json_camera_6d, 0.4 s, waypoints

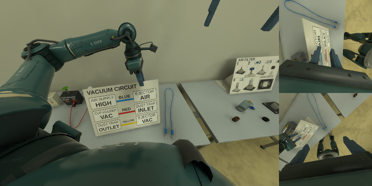R 234 -170 223, 0 70 72, 92 29 -28, 110. L 11 -57 458, 27 76 60, -12 64 -76, 30. Base. Head 24 46. Camera 603, 0 -70 -72
{"right": {"position": [0.234, -0.170, 0.223], "rotation": [0.403, -0.656, 0.638, 0.915, 0.289, -0.281], "gripper": 0.110}, "left": {"position": [0.011, -0.057, 0.458], "rotation": [0.956, -0.135, -0.260, -0.116, 0.641, -0.759], "gripper": 0.030}, "base": [0.000, 0.000, 0.000], "head": [0.415, 0.799]}

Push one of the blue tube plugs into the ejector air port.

{"right": {"position": [0.233, -0.170, 0.223], "rotation": [0.403, -0.656, 0.638, 0.915, 0.289, -0.281], "gripper": 0.110}, "left": {"position": [0.058, 0.016, 0.484], "rotation": [0.782, 0.159, -0.603, -0.582, 0.533, -0.614], "gripper": 0.030}, "base": [0.000, 0.000, 0.000], "head": [0.414, 0.797]}
